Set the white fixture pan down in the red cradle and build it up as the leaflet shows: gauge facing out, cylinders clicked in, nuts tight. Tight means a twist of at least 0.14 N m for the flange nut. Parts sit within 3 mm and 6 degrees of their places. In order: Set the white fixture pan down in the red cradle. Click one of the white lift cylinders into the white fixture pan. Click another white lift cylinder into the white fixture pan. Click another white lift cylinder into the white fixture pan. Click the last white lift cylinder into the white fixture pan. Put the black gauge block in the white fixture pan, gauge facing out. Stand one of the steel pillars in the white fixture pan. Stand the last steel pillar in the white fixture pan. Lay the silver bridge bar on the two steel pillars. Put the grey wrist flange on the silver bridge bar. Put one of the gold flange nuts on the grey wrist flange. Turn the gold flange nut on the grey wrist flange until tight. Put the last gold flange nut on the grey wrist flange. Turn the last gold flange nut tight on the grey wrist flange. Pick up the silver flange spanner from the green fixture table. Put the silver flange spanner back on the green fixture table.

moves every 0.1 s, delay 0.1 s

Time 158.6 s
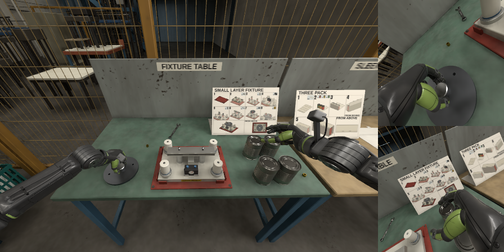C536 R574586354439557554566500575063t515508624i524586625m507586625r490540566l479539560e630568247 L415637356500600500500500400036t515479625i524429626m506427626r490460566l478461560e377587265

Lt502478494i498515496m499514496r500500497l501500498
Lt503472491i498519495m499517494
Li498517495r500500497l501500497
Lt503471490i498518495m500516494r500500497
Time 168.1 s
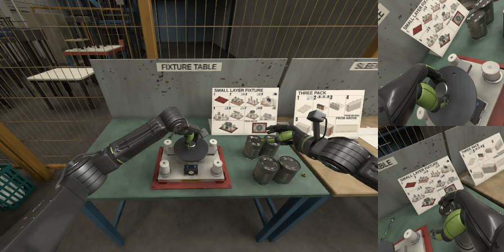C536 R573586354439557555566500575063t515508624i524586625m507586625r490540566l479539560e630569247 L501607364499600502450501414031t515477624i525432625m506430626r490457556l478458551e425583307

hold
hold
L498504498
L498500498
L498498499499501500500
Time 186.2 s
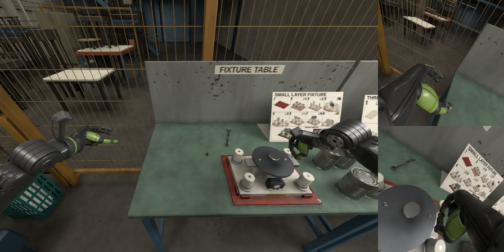C536 R604606348500600500523500597003t518534606i519557608m506545563r490543556l478542551e628572254 L422586354561557555567500426063t515492624i524414626m506414625r490460566l479461559e373590248

R490490499500490500500
R484487499500487500500
R481488499500484500500
R479490499500482500500
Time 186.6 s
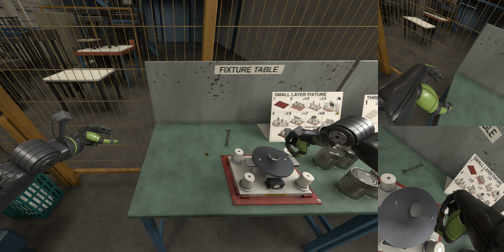C536 R599603348501600500507500600003t518534606i519557608m506545563r490543556l478542551e628572255 L422586354561557555567500426063t515492624i524414626m506414625r490460566l479461559e373590248

R478492499500482500500
R477495499500482501500
R476498499500483501500
R477501499500483500500
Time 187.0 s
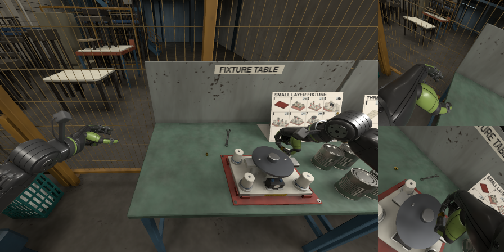C536 R589600348500600500480500598003t518534606i519557608m506545563r490543556l478542551e627573258 L422586354561557555567500426063t515492624i524414626m506414625r490460566l479461559e373590248

R477503498500482500500
R479506499500482500500
R480509499500482500500
R482512499500483501500
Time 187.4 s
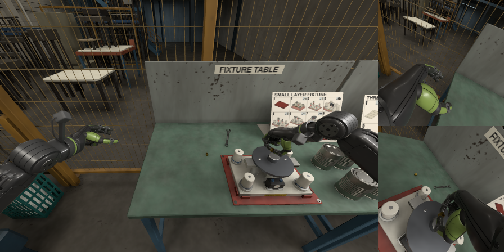C536 R580602348501600500454500589003t518534606i519557608m506545563r490543556l478542551e625577262 L422586354561557555567500426063t515492624i524414626m506414625r490460566l479461559e373590248

R485514499500484501500
R488513499500486500500
R492510499500489500500
R496505499
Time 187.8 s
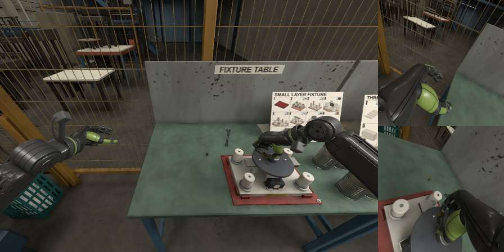C536 R574608347500600500435500576003t518534606i519557608m506545563r490543556l478542551e622580265 L422586354561557555567500426063t515492624i524414626m506414625r490460566l479461559e373590248

hold
R500499498500500500500
hold
R500499499
hold
R500502500
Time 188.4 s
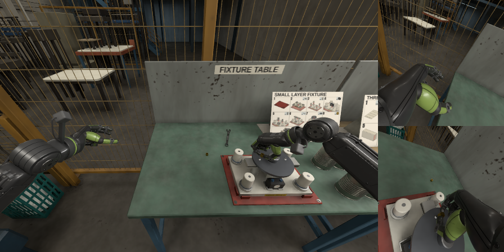C536 R573609347500600500433500574003t518534606i519557608m506545563r490543556l478542551e622581266 L422586354561557555567500426063t515492624i524414626m506414625r490460566l479461559e373590248

R499507500500499499500
R499509500
R500508499
R500505499
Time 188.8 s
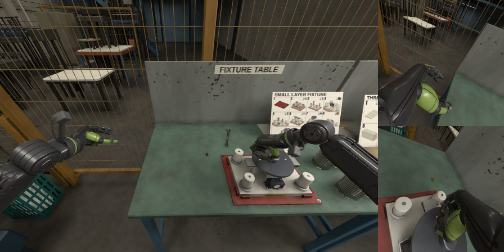C536 R573613348501600500432501574003t518534606i519557608m506545563r490543556l478542551e621582266 L422586354561557555567500426063t515492624i524414626m506414625r490460566l479461559e373589248

hold
hold
hold
R500500499
R500501499501501500500t501504499
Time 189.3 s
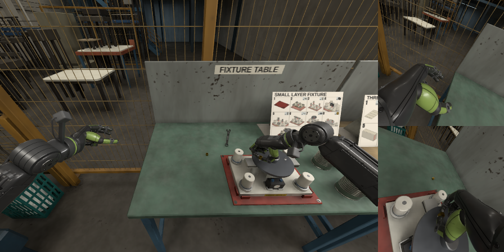C536 R573614348501600500433501574003t518534606i519557608m506545563r490543556l478542551e621583265 L422586354561557555567500426063t515492624i524414626m506414625r490460566l479461559e373590248

R500501499501508500500
R501500499500515500500
R501499498500518500500
R501499498500519500500
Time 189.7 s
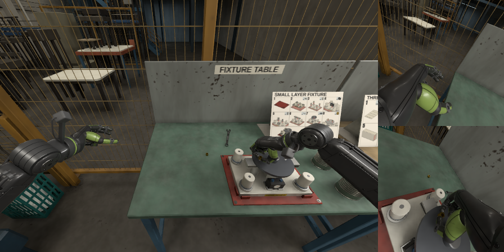C536 R573614348500600500444500583003t518533607i519557608m506545563r490543556l478542551e622583264 L422586354561557555567500426063t515492624i524414626m506414625r490460566l479461559e373590248

R501499498500520500500
R501499498500520500500
R502499498500519500500
R502499498500519500500
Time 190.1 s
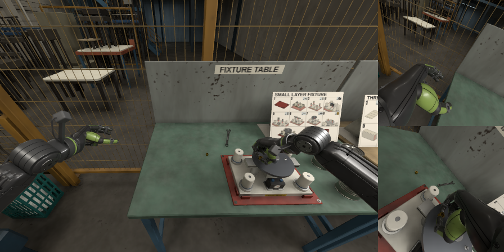C536 R573614348500600500471500596003t518533607i519557608m506545563r490543556l478542551e622583263 L422586353561557555567500426063t515492624i524414626m506414625r490460566l479461559e373589248

R502499498500519500500
R502499498500519500500
R502499498500519500500
R502499497500520500500
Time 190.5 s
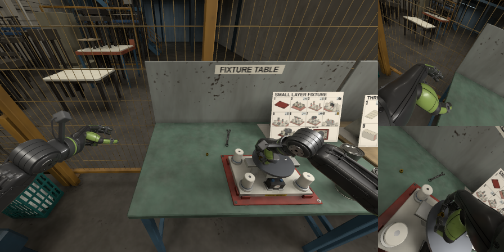C536 R573614348500600500500500600003t519533607i519557608m506545563r490543556l478542551e621585264 L422586353561557555567500426063t515492624i524414626m506414625r490460566l479461559e373589248

R502499497500520500500
R502499497500519500500
R502499497500519499500
R502499497500519499500
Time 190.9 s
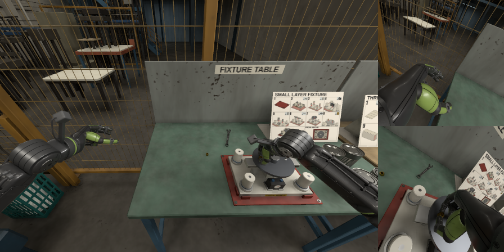C537 R574614347500600500529500596003t519533607i519557608m506545563r490543556l478542551e618588268 L422586353561557555567500426063t515492624i524414626m506414625r490460566l479461559e373589248

R502499497500519500500
R502499497500519500500
R502499497500519500500e489504513
R502499497500518500500
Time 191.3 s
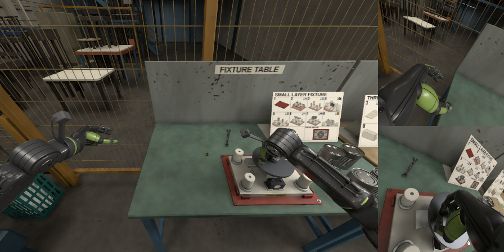C537 R574614347500600501555499583003t519533607i519557608m506545563r490543556l478542551e613591273 L422586353561557555567500426063t515492624i524414626m506414625r490460566l479461559e373589248

R502497497499511500500
R501495497t499505497i501494497
hold
R501497498
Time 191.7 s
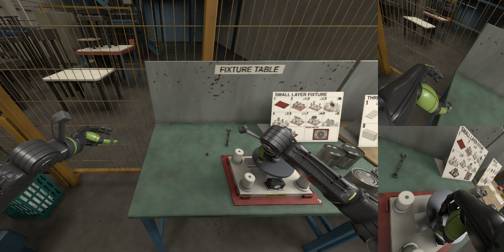C537 R574614346500600500566500575003t519533607i520557608m506545563r490543556l478542551e609592277 L422586353561557555567500426063t515492624i524414626m506414625r490460566l479461559e373589247

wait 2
Rt499504498i500495497
R500499499t500501499i500498499
R500498499t500499500i500501500
R501497499t500496500i500503500
R501493499t500494500i500505500
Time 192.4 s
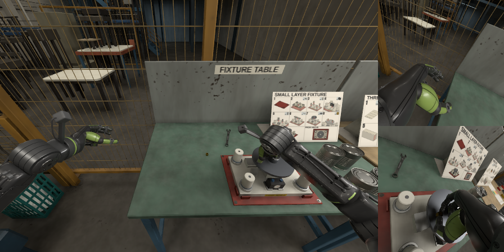C536 R574613347500600500566500575004t519532607i520558608m506545563r490543556l478542551e609592278 L422586353561557555567500426063t515492624i524414626m506414625r490460566l479461559e373589248

R500489499t499492500i499510499m500499505r500498503l501498504
R497486500t499496500i498508500m500498507r500499503l500499503
R495485500t499499500i498504500m500498507r500498506l501498506
R495487500m500500506r500499503l500499503e498493508
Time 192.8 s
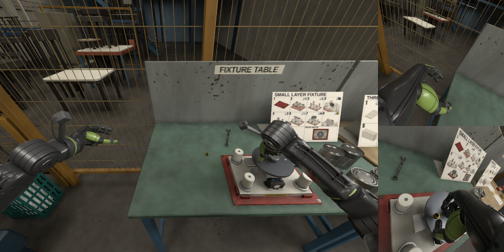C536 R573609347500600500566500575015t518525607i518568608m506543569r490542559l478540554e609591279 L422586354561557555567500426063t515492624i524414626m506414625r490460566l479461559e373590248

R497489500e500490507
Rm500501503r500500502l500500502
R500498499
Rr500500502
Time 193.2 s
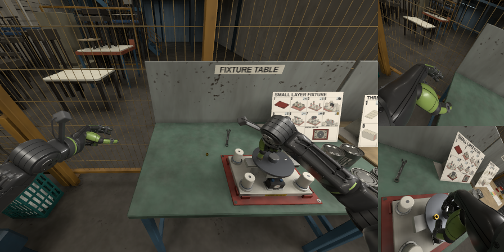C536 R572605347500600500566500575015t518526607i517567608m506543574r490541562l478539557e608588282 L422586354561557555567500426063t515492624i524414626m506414625r490460566l479461559e373590248

Rr500500502l501500502
Rr500500502
hold
R501499499r500499501
hold
hold
R501499499
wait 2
Rt500500501i500501502m500500501
Rt500494509i499509511m499501512
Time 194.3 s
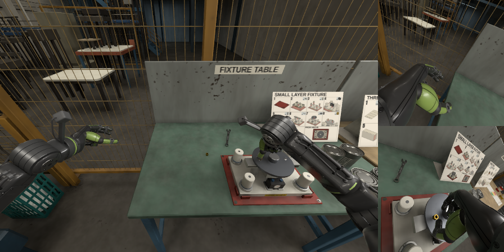C536 R572605347500600500566500575015t518526607i517568608m506543574r490540566l479539560e608588282 L422586354561557555567500426063t515492624i524414626m506414625r490460566l479461559e373589248

Rt500481516i501523517m498514535
Rt499470515i503532513m499537546
Rt500470507i506526504m501557536
Rt499482500i506513499m502542516
